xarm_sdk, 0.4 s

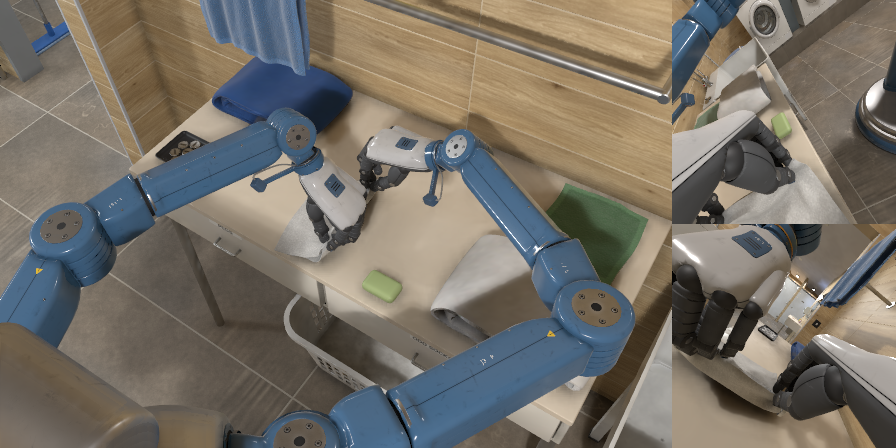R 765 -480 955, 26 29 -92, 61 69 39, 0, tips 21 57 177, 30 75 179, 6 72 177, -18 70 173, -39 73 155. L 626 -358 954, 12 14 -98, 65 74 18, 0, tips 21 -56 178, 29 -76 179, 6 -73 179, -18 -70 173, -39 -73 155. Camera -199 -312 2051, 62 -5 -79, -16 -98 -7
right.set_servo_cartesian([764.8, -480.0, 955.0, 156.7, 0.1, 138.5])
right.set_gripper_position(0)
right.move_thumb(21.4, 56.9, 177.0)
right.move_index(30.0, 75.0, 179.1)
right.move_middle(5.9, 71.9, 176.5)
right.move_ring(-18.2, 70.4, 172.6)
right.move_little(-39.4, 72.8, 155.2)
left.set_servo_cartesian([625.7, -358.1, 954.0, 169.4, -0.3, 138.5])
left.set_gripper_position(0)
left.move_thumb(20.7, -56.2, 177.9)
left.move_index(29.5, -76.0, 179.2)
left.move_middle(5.9, -72.7, 178.9)
left.move_ring(-17.7, -69.7, 172.7)
left.move_little(-39.2, -73.1, 155.3)

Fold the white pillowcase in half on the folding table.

right.set_servo_cartesian([743.2, -505.6, 919.4, 156.9, -0.1, 138.5])
right.move_thumb(24.9, 87.5, 164.6)
right.move_index(28.2, 56.0, 171.8)
right.move_middle(6.4, 66.8, 174.4)
right.move_ring(-18.2, 71.2, 172.6)
right.move_little(-39.3, 73.5, 155.2)
left.set_servo_cartesian([603.6, -384.0, 919.6, 169.6, -0.1, 138.5])
left.move_thumb(24.8, -90.9, 164.1)
left.move_index(28.1, -57.6, 172.0)
left.move_middle(6.6, -62.4, 173.9)
left.move_ring(-17.7, -70.5, 172.7)
left.move_little(-39.2, -73.3, 155.3)
